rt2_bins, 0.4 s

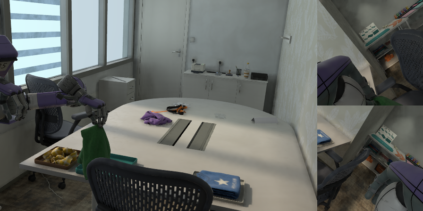R 464 -193 452, 14 1 -99, 98 14 14, 27, tips 15 26 124, 21 68 125, 4 67 125, -13 69 122. L 601 138 343, 31 0 -95, -95 0 -31, 0, tips 16 -35 125, 20 -50 126, 8 -49 126, -13 -47 122. Base. Camera 1202 -1021 782, -28 93 -26, 95 30 6

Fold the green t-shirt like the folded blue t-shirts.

0 128 128 128 128 128 128 184 128 128 128 128 128 128 128 128 128 128 128 128 128 128 128 128 128 128 255 128 128 128 128 128 128 128 128 128 128 128 128 202 127 128
